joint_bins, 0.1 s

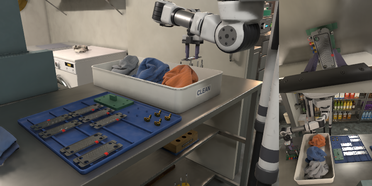R joints 27 102 98 78 77 86 6, 490 -545 138, 0 2 -100, -94 34 1, 49. Torso joints 659. Base. Camera 205 821 403, 39 -86 -33, -91 -40 -3

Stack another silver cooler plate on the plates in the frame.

128 128 128 128 128 128 128 88 128 128 128 128
